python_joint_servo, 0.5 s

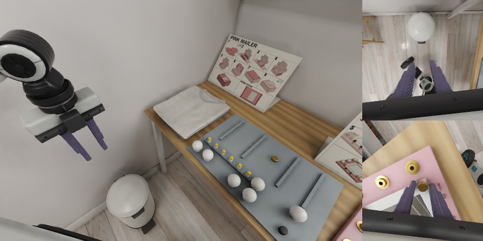R joints 3 121 -78 108 -45 19 130, 125 -602 47, 0 0 -100, -18 98 0, 34. L joints 102 77 -93 133 97 -94 -64, 320 303 224, 0 0 -100, 86 -51 0, 36. Torso joints 377. Base. Camera 148 19 586, 67 16 -73, 23 -97 0
right.servo_j([0.058, 2.108, -1.357, 1.879, -0.786, 0.338, 2.261])
right.gripper.move(0.034)
left.servo_j([1.773, 1.350, -1.624, 2.324, 1.701, -1.645, -1.123])
left.gripper.move(0.036)
torso.move(0.377)
base.move(0.000, 0.000, 0.000)

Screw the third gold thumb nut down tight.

right.servo_j([0.335, 2.086, -1.491, 1.874, -1.075, 0.460, 1.392])
